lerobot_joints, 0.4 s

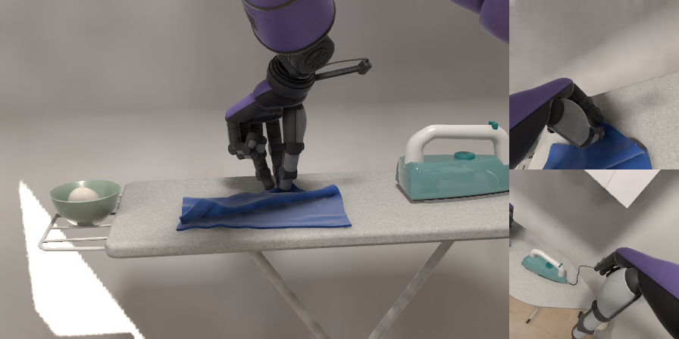R joints 112 15 -81 107 74 -99 89, 662 32 1215, 0 0 -100, 100 0 0, 168, tips 26 -18 216, 37 182 218, 7 183 219, -22 184 213, -49 181 180. L joints -49 135 22 94 71 -37 84, 864 612 906, -1 0 -100, -91 -42 1, 11, tips 25 -51 217, 42 -88 219, 11 -90 219, -17 -70 115, -37 -68 104. Torso joints 444. Camera -534 748 1351, 96 -6 -29, -7 -100 -3
{"right_j1.pos": 112.2, "right_j2.pos": 15.2, "right_j3.pos": -81.1, "right_j4.pos": 107.2, "right_j5.pos": 73.8, "right_j6.pos": -98.9, "right_j7.pos": 89.3, "right_grip.pos": 100, "right_thumb_x.pos": 26.2, "right_thumb_y.pos": -18.5, "right_thumb_z.pos": 216.2, "right_index_x.pos": 36.9, "right_index_y.pos": 182.3, "right_index_z.pos": 218.3, "right_middle_x.pos": 6.9, "right_middle_y.pos": 183.1, "right_middle_z.pos": 219.3, "right_ring_x.pos": -21.9, "right_ring_y.pos": 183.8, "right_ring_z.pos": 212.8, "right_little_x.pos": -49.1, "right_little_y.pos": 180.7, "right_little_z.pos": 180.0, "left_j1.pos": -49.3, "left_j2.pos": 135.1, "left_j3.pos": 22.4, "left_j4.pos": 94.2, "left_j5.pos": 70.6, "left_j6.pos": -37.2, "left_j7.pos": 84.3, "left_grip.pos": 7, "left_thumb_x.pos": 25.2, "left_thumb_y.pos": -51.4, "left_thumb_z.pos": 217.3, "left_index_x.pos": 41.7, "left_index_y.pos": -87.5, "left_index_z.pos": 219.2, "left_middle_x.pos": 10.8, "left_middle_y.pos": -89.8, "left_middle_z.pos": 219.3, "left_ring_x.pos": -17.4, "left_ring_y.pos": -70.0, "left_ring_z.pos": 115.5, "left_little_x.pos": -37.4, "left_little_y.pos": -68.0, "left_little_z.pos": 104.3, "t1.pos": 444.4}

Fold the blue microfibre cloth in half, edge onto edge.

{"right_j1.pos": 112.2, "right_j2.pos": 15.1, "right_j3.pos": -81.1, "right_j4.pos": 107.0, "right_j5.pos": 73.8, "right_j6.pos": -98.9, "right_j7.pos": 89.3, "right_grip.pos": 100, "right_thumb_x.pos": 26.1, "right_thumb_y.pos": -18.5, "right_thumb_z.pos": 216.2, "right_index_x.pos": 36.9, "right_index_y.pos": 182.3, "right_index_z.pos": 218.3, "right_middle_x.pos": 6.9, "right_middle_y.pos": 183.1, "right_middle_z.pos": 219.3, "right_ring_x.pos": -22.0, "right_ring_y.pos": 183.8, "right_ring_z.pos": 212.8, "right_little_x.pos": -49.1, "right_little_y.pos": 180.7, "right_little_z.pos": 180.0, "left_j1.pos": -49.7, "left_j2.pos": 135.1, "left_j3.pos": 22.4, "left_j4.pos": 94.5, "left_j5.pos": 68.9, "left_j6.pos": -37.1, "left_j7.pos": 86.0, "left_grip.pos": 0, "left_thumb_x.pos": 29.3, "left_thumb_y.pos": -83.6, "left_thumb_z.pos": 208.6, "left_index_x.pos": 38.0, "left_index_y.pos": -74.4, "left_index_z.pos": 214.3, "left_middle_x.pos": 9.6, "left_middle_y.pos": -77.5, "left_middle_z.pos": 212.3, "left_ring_x.pos": -17.4, "left_ring_y.pos": -70.1, "left_ring_z.pos": 109.9, "left_little_x.pos": -36.2, "left_little_y.pos": -69.2, "left_little_z.pos": 98.5, "t1.pos": 444.1}
